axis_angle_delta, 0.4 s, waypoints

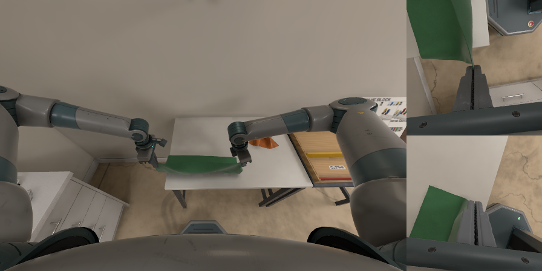R 451 -210 174, -3 -30 -95, -98 -17 9, 2. L 444 247 173, -8 0 -100, -100 -2 8, 2. Base. Head 0 52. Camera 132 1 826, 61 0 -79, 0 -100 0

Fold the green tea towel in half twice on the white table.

right position: -4.1 -0.1 -4.3; rotation: -0.17 0.98 -0.03 2.8; gripper: 0.0
left position: -4.1 0.2 -4.1; rotation: 0.01 1.00 -0.10 2.9; gripper: 0.0
base: 0.0 0.0 0.0
head: 0.1 0.0
